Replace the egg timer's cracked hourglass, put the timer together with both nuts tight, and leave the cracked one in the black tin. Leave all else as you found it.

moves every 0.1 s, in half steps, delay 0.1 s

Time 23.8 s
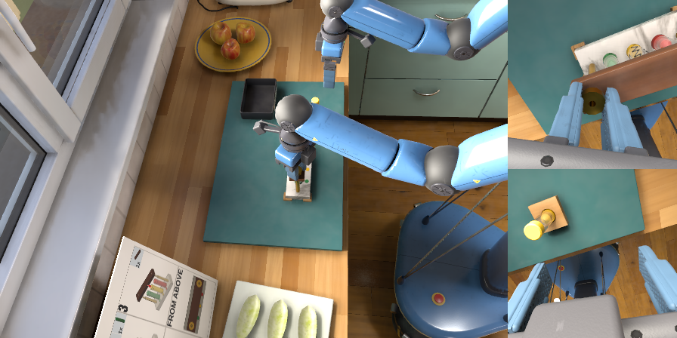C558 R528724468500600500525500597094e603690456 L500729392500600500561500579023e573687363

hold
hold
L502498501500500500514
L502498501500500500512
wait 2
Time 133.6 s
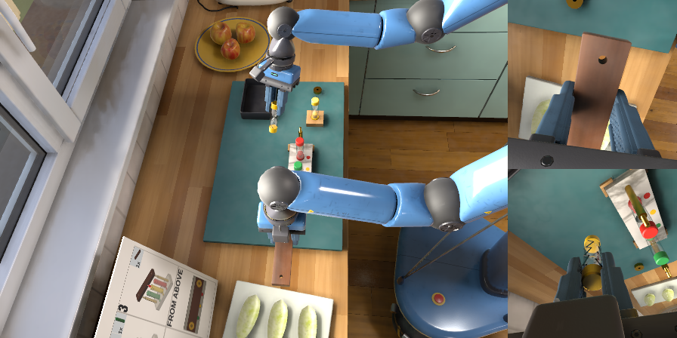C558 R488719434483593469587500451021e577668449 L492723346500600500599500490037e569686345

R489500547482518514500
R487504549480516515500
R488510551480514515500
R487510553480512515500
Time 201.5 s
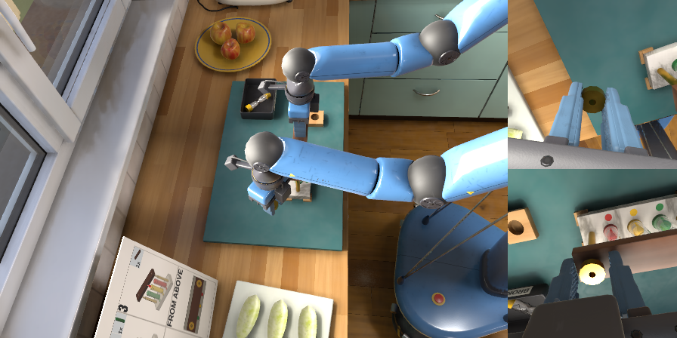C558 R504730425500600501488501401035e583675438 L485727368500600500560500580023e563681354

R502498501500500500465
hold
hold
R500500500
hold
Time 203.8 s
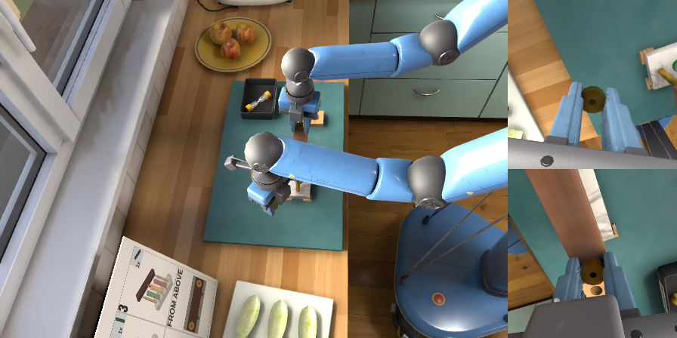C558 R504730425500600500406500535025e583675438 L485727367500600500560500580023e563681354

R503500502501588498500
R503500502501588498500
R504500501501588498500
R504500501500588500500
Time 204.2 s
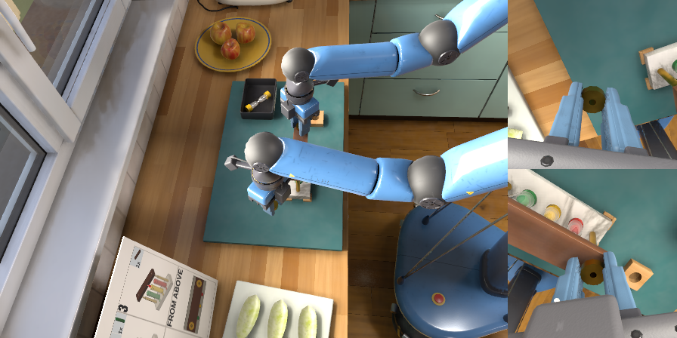C558 R504730425500600500448500586025e583675438 L485727368500600500560500580023e563681354

R504500501500588500500
R504500501500588500500
R503500500500588500500
R503500500500588497500
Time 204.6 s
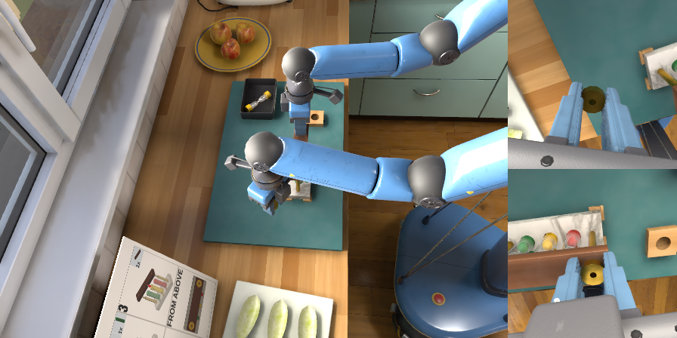C558 R504730425500600500505500600025e584675438 L485727368500600500560500580023e563681354

R503500500500588497500
R504500498501588498500
R504500498501588498500
R505500497500586500500
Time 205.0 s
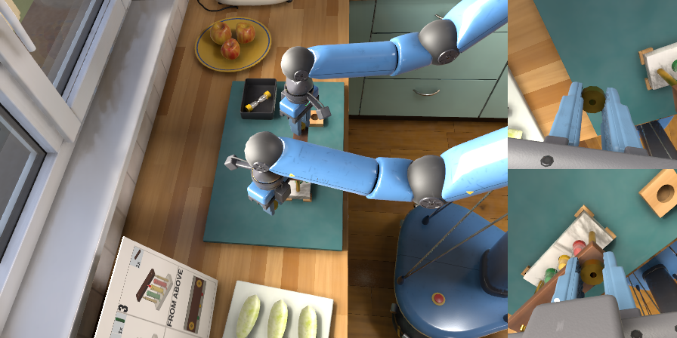C558 R504730426500600499572500569025e583675438 L485727368500600500560500580023e563681354

R505500497500586500500
R504500495501588498500
R502500497501588498500
R504500495500588500500
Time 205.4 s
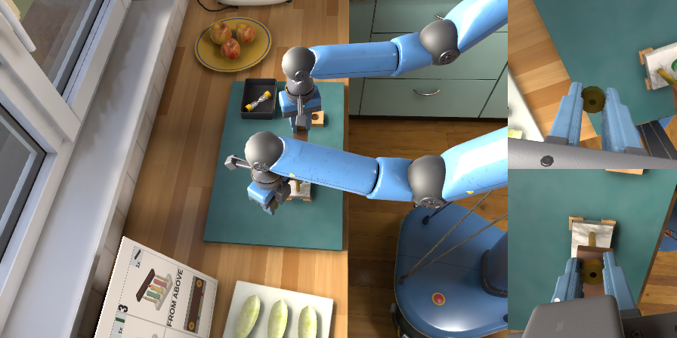C558 R504730426499600500598501518025e583675438 L485727368500600500560500580023e563681354

R504498495500588500500
R501498496500588500500
R501498496500586500500
R501498496500576500500
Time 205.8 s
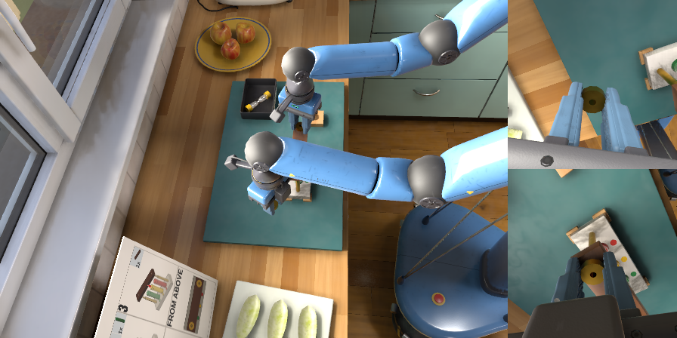C558 R504730426500600500588500452025e583675438 L485727368500600500560500580023e563681354

R501498496500564500500
R500500497500548500500
R500500497500534500500
R500500497500518500500
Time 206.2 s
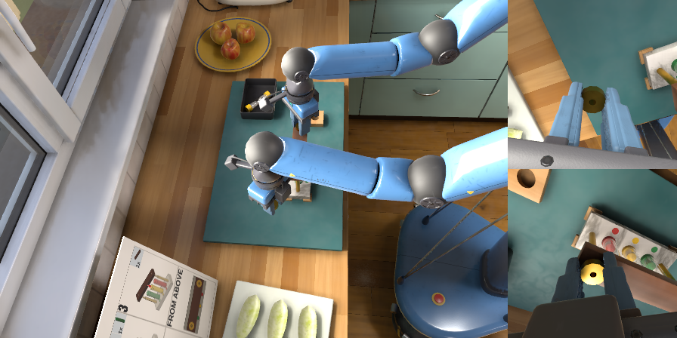C558 R505730426500600500548500412025e583675438 L486727368500600500560500580023e563681354

hold
hold
R500500497499500502514
R500500497499500502511
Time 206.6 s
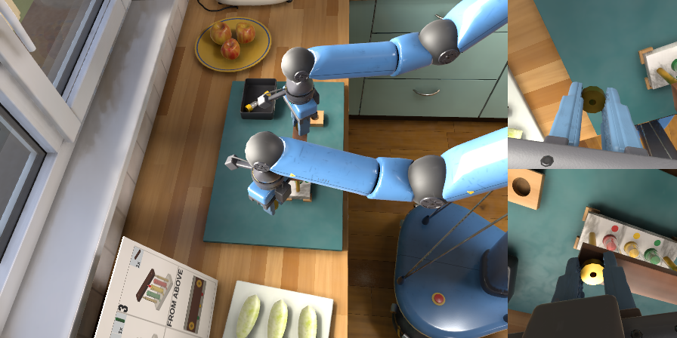C558 R505730426500600500540500408025e583674438 L486727368500600500560500580023e563681354

hold
hold
hold
hold
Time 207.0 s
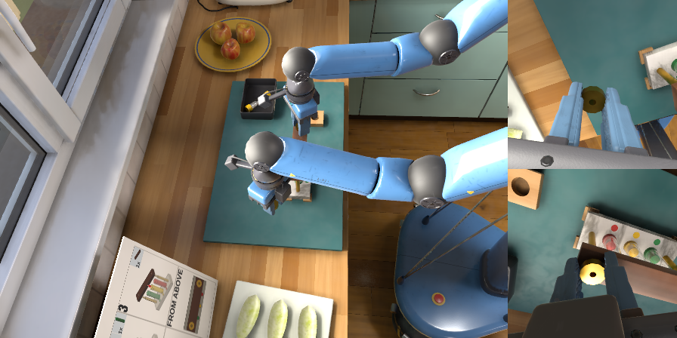C558 R505730426500600500540500408034e583675438 L486727368500600500560500580023e563681354

hold
hold
R502500501500484500500
R502500501500466500500
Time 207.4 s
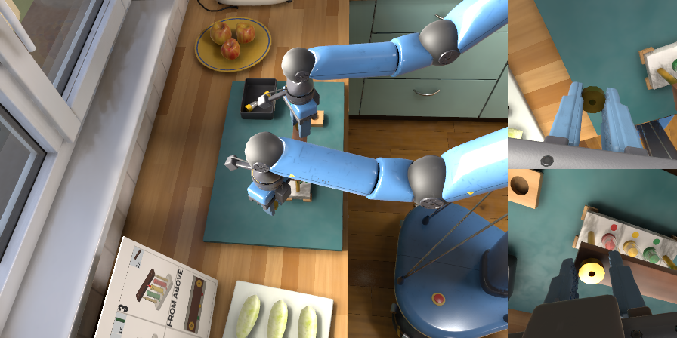C558 R504730425500600500540500408036e583675438 L485727368500600500560500580023e563681354

R500500500500448500500
R500498500500432500500
R500498500500414500500
R500500500500400500500
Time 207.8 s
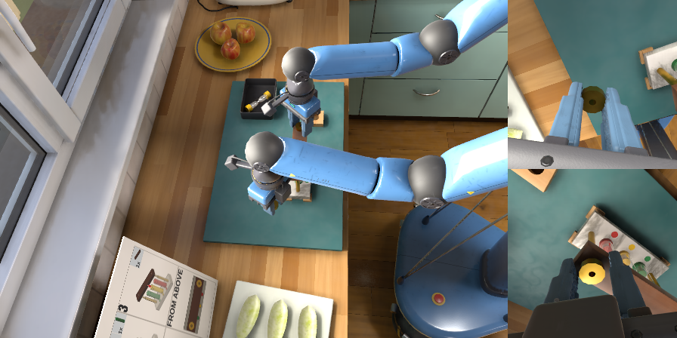C558 R504730426500600500571500430036e583675438 L486727368500600500560500580023e563681354

R500500500500394500500
R501498498500394500500
R501498498500396500500
R502500501500394500500
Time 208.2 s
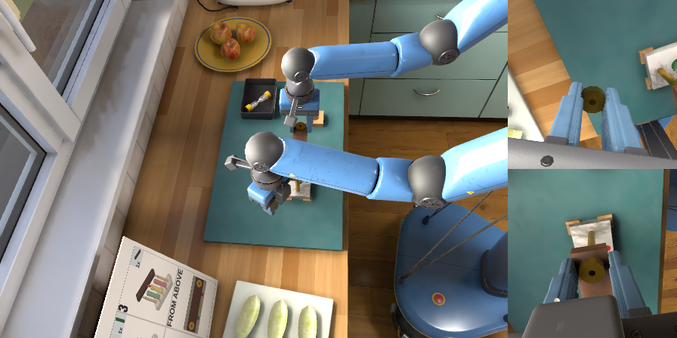C558 R504730425500600500600500501036e583675438 L485727368500600500560500580023e563681354

R502500501500394500500
R502498501500394500500
R501498498500394500500
R501500498500394500500
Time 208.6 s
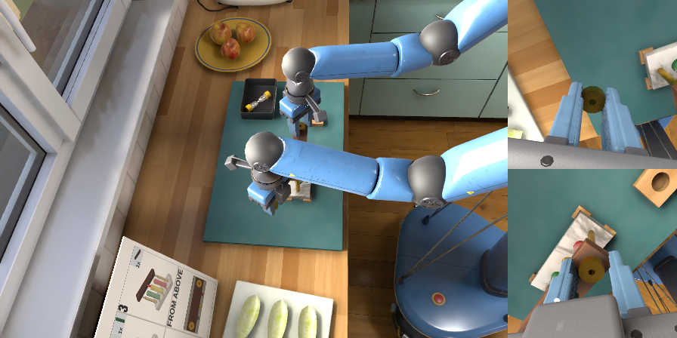C558 R504730425500600500568500573036e583675438 L485727368500600500560500580023e563681354

R500500500500394500500
R502500501500396500500
R500498500500394500500
R500498500500394500500
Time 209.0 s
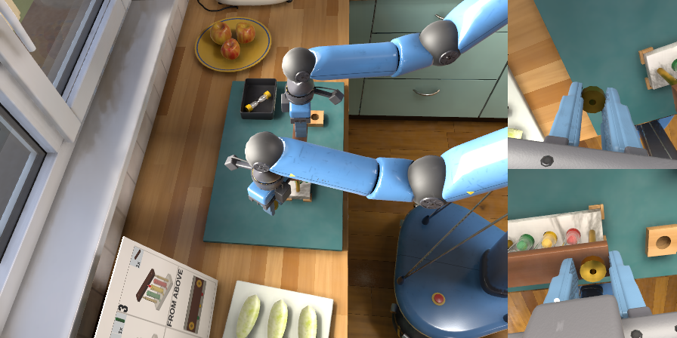C558 R504730425500600500505500600036e584675438 L485727368500600500560500580023e563681354

R500498500500396500500
R500500500500394500500
R500500500500394500500
R500498500500394500500
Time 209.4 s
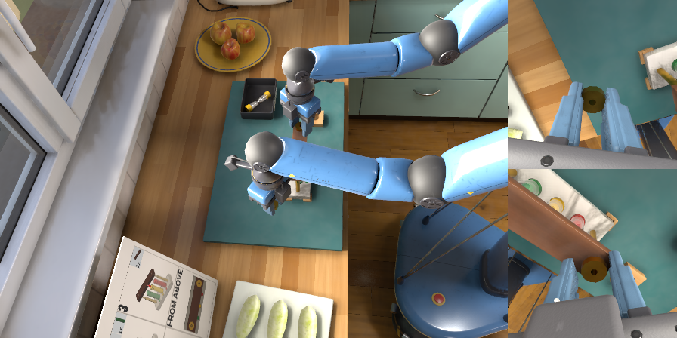C558 R504730425500600500424500565036e583675438 L485727368500600500560500580023e563681354

R500498500500394500500
R501500498500394500500
R501500498500394500500
R501500498500396500500
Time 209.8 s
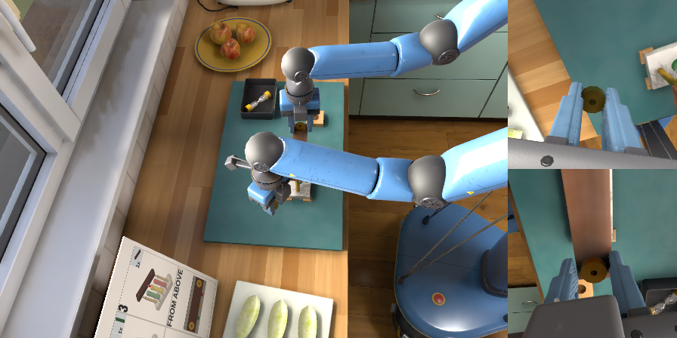C558 R504730425500600500401500489036e583675438 L485727368500600500560500580023e563681354

R502500501500396500500
R502498501500396500500
R502498501500408500500
R502498501499422502500
